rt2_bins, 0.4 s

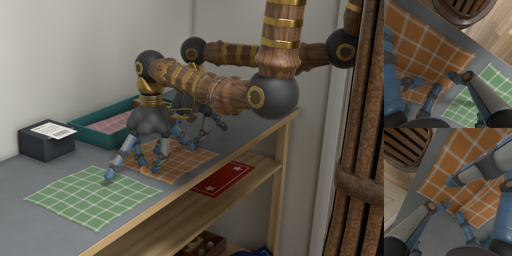R 514 8 21, -2 0 -100, 100 -5 -2, 27, tips 0 -7 179, 146 0 157, 1 40 180, -142 0 161. L 487 209 21, -3 0 -100, -100 10 3, 28, tips 0 11 179, 146 0 157, 0 -37 180, -143 0 160. Base. Camera -531 1216 700, 61 -70 -37, -75 -67 3

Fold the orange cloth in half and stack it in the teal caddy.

0 128 128 128 128 128 128 255 128 134 125 126 128 129 128 121 125 129 128 129 128 128 128 128 128 128 233 128 122 129 128 128 128 128 128 128 128 128 128 128 128 128
